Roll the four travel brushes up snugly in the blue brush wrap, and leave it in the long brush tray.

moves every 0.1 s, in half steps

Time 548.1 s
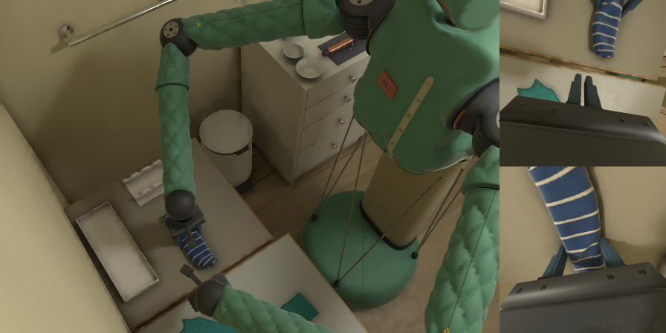C558 R456852408499600499415498448060e454757529 L467834358481588543582491556008e588749289

R502490500
R502490500500500500497
hold
R504496499
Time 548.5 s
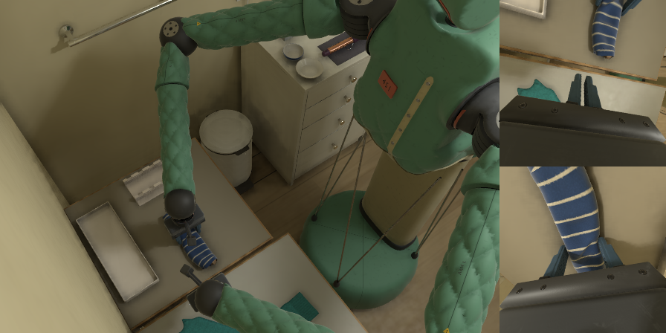C558 R456851408499600499415499448057e454757529 L467834358481588543582491556008e588749289

R504496499500500500497
R502498500
R502498500500500500497
hold
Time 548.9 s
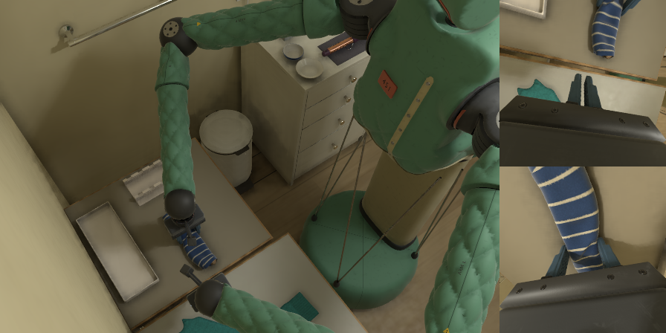C558 R456851408499600499415499448052e454757529 L467834358481588543582491556008e588749289

R502498500500500502497
hold
hold
hold
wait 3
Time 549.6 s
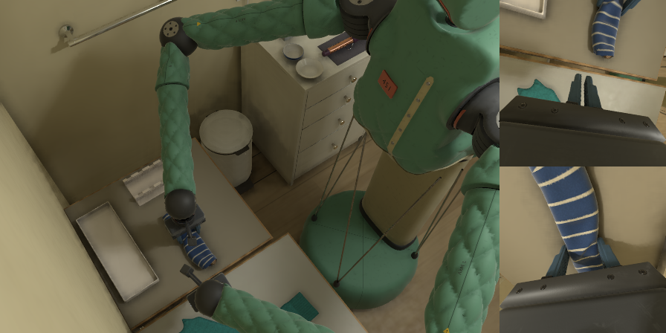C558 R456851408498600499415498448051e454757529 L467835358481588543582491556008e588749289

hold
hold
hold
hold
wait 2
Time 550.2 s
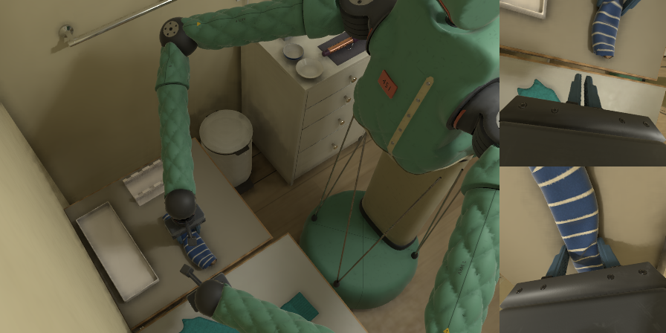C558 R456851408498600499415498448051e454757529 L467835358481588543582491556008e588749289

hold
hold
hold
R504500501
R504502501
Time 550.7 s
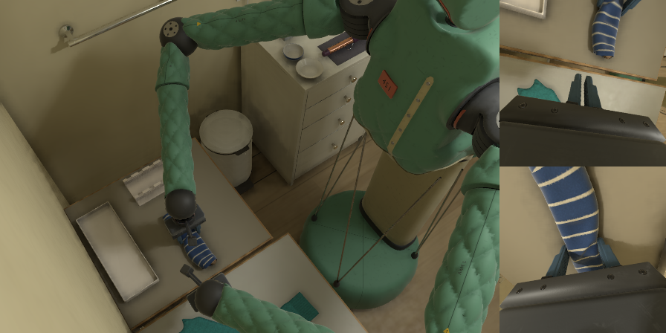C558 R456851408498600499415498448051e454757529 L467834358481588543582491556008e588749289

R504504501
R503504503
R503504503
hold
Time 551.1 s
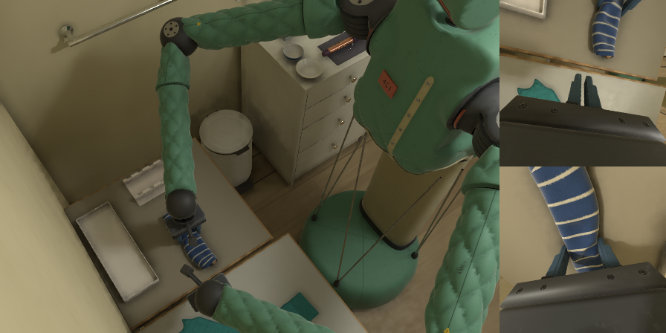C558 R456852408498600499415498448051e454757529 L467834358481588543582491556008e588749289

R503504503
R505504503
hold
R505502503502500498500
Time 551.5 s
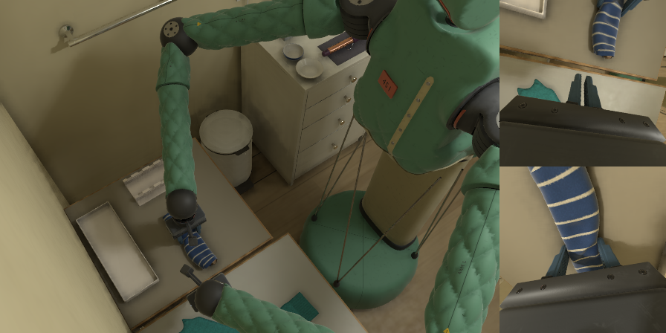C558 R456852408498600499415497448051e454757529 L467835358481588543582491556008e588749289

hold
hold
hold
R503504503500500498510
hold
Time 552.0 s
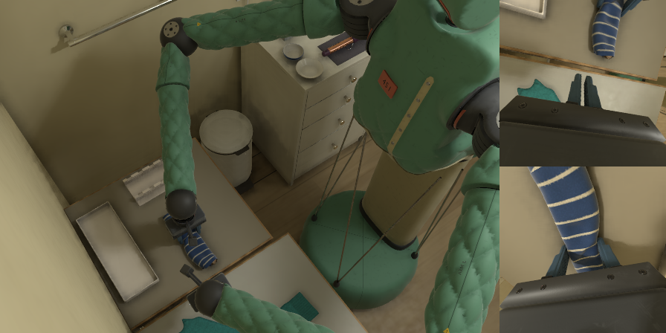C558 R456852408498600499415498448057e454757529 L467834358481588543582491556008e588749289

R502502502
hold
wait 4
R502498500
R502500500
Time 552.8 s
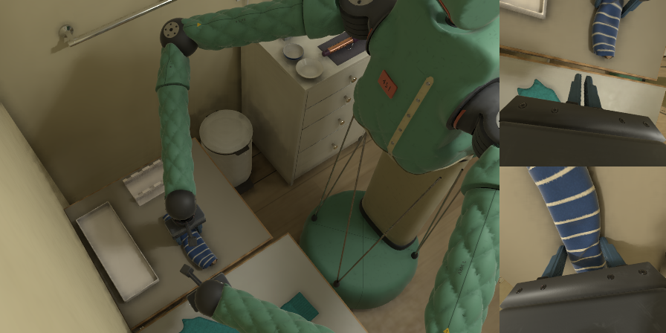C558 R456853408499600499415499448061e454758529 L467834358481588543582491556008e588749289

R504502501
hold
R502498500
hold
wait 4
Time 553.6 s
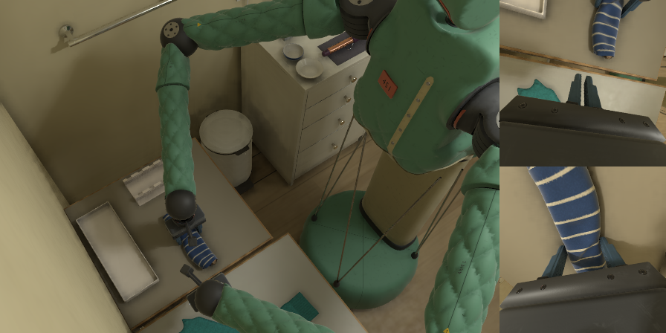C558 R456853408499600499415499448061e454758529 L467834358481588543582491556008e588749289

R502496500500500502497
hold
R502496500500498500500
R502498500500498500497
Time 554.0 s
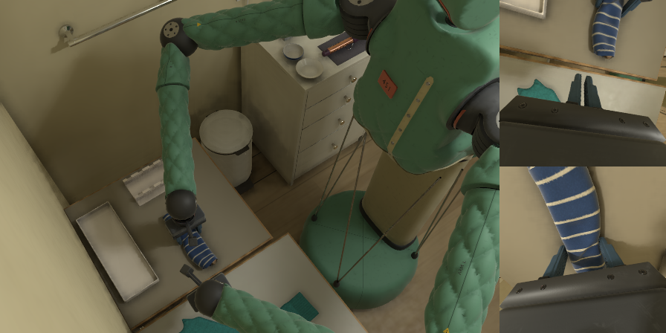C558 R456853408498600499415498447055e454758529 L467835358481588543582491556008e588749289

hold
R502498500500500500497
hold
R502496500500500500497
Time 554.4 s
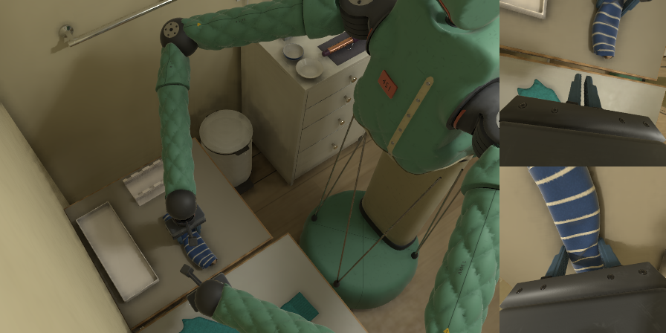C558 R456853408498600499415498447051e454758529 L467834358481588543582491556008e588749289

hold
R502498500500500500497
hold
hold
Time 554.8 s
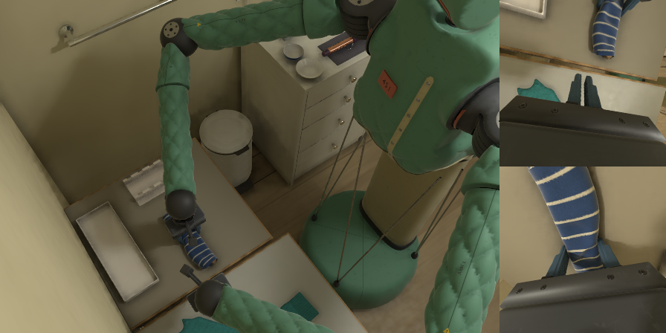C558 R456853408498600499415498447051e454758529 L467834358481588543582491556008e588749289

hold
R502494500
hold
R502492498500500500497
R502492500
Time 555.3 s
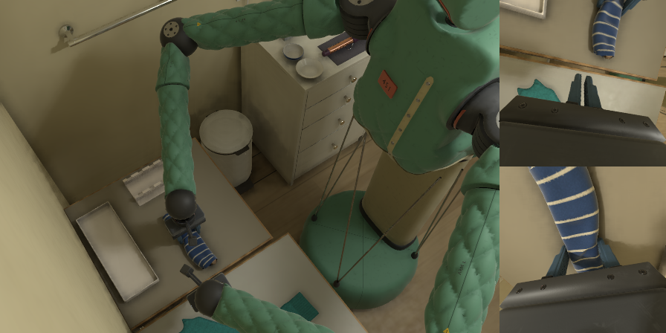C558 R456852408498600499415498447050e454758529 L467835358481588543582491556008e588749289

R502492500500500500497
R502492500500500502497
R502490500
R502490500502500500497
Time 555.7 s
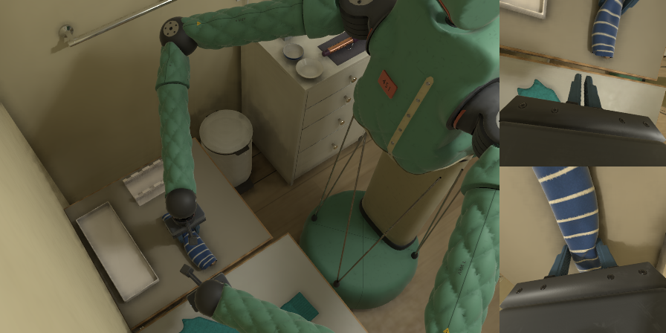C558 R456851408498600499415497447045e454757529 L467835358481588543582491556008e588749289

R502490500
R502492500500500500497
R502492500
R502494500500500500497
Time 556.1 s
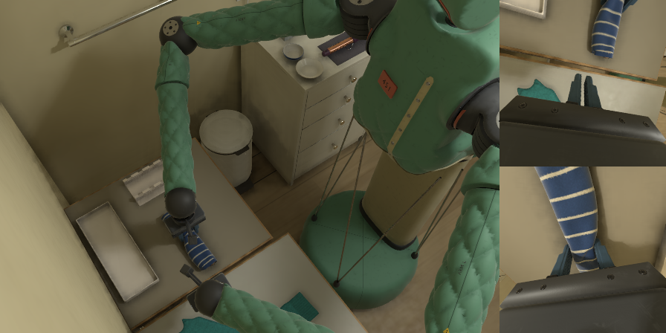C558 R456849408498600499415498447040e454756529 L467835358481588543582491556008e588749289

hold
R502498500500500500497
hold
R502498500500500500497
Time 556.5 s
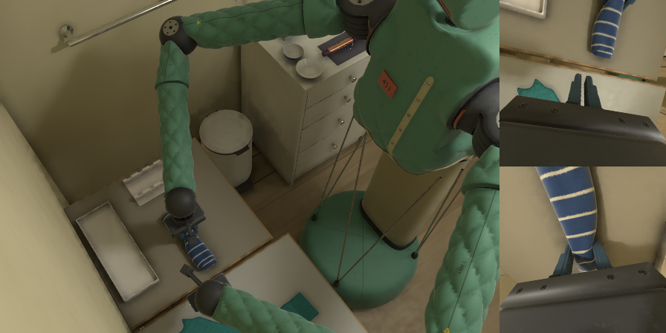C558 R456849408498600499415498447034e454756529 L467834358481588543582491556008e588749289

hold
R502496500500500500497
hold
R502498500500500500497
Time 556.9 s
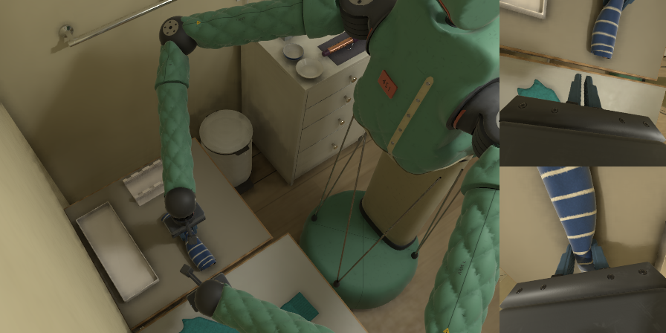C558 R456849408498600499415498447029e454756529 L467835358481588543582491556008e588749289

hold
R502498500500500502497
hold
hold
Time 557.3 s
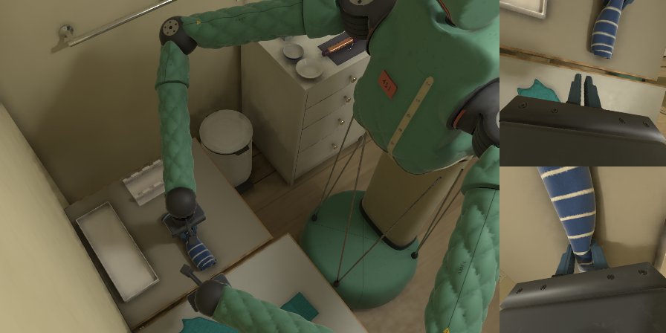C558 R456849408498600499415498447028e454756529 L467834358481588543582491556008e588749289

R504494501
R504490499
R502488498
R500488500
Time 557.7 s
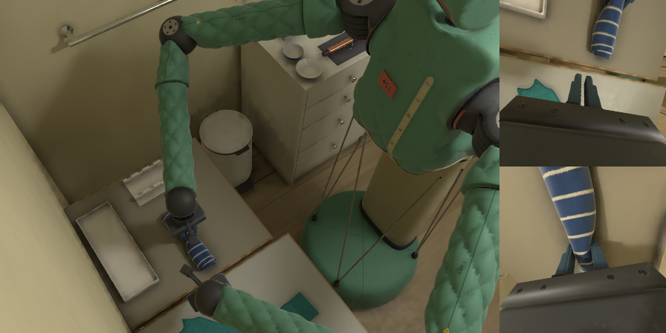C558 R456848408498600499415498447028e454756529 L467835358481588543582491556008e588749289

R500486500
R500482500
R500480500
R500480498
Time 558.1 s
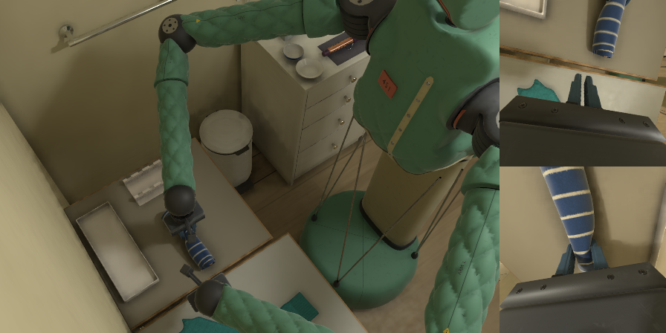C558 R456846408498600499415498447028e453755530 L467835358481588543582491556008e588749289

R500480498
R502482498
R502482498
R500484498
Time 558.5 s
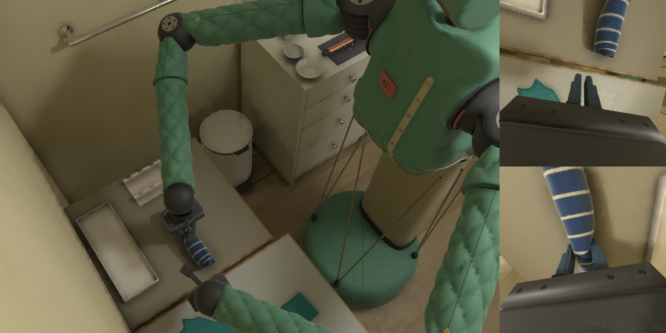C558 R456843408498600499415498447028e453754530 L467834358481588543582491556008e588749289

R500486500
R502490500
hold
hold
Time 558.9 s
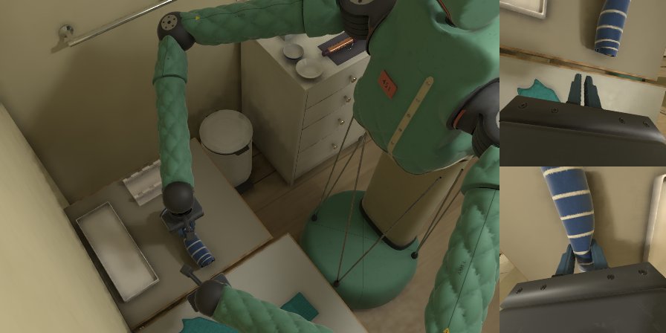C558 R456841408498600499415498447028e453753530 L467835358481588543582491556008e588749289

hold
R502496500
hold
R494490499
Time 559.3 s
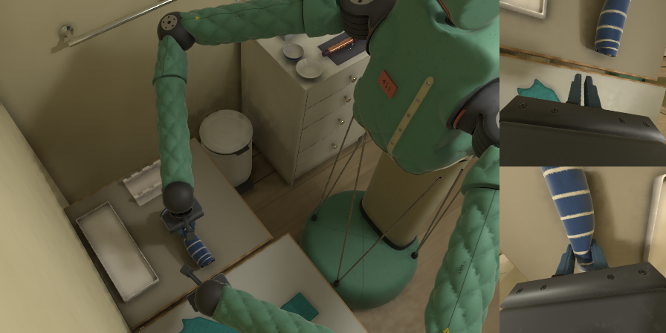C558 R455841408498600499415498447028e453753530 L467835358481588543582491556008e588749289

R487484495
R477478491
R472476489500500502500e494490480
R468476489e494488480
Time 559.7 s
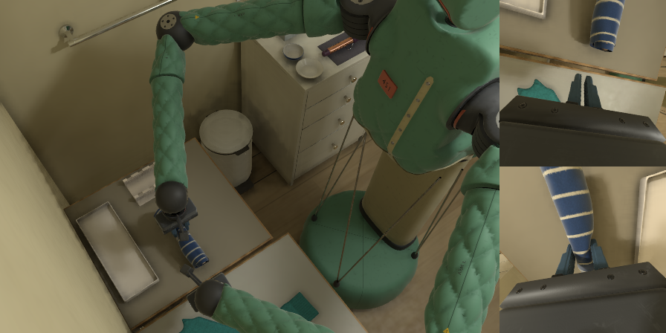C558 R450837406497600499415497447028e452751529 L467835358481588543582491556008e588749289

R467482490498500502500e496496481
R467490492e498502481
R465492492500500502500e499504479
R464492494499500504500e499502479
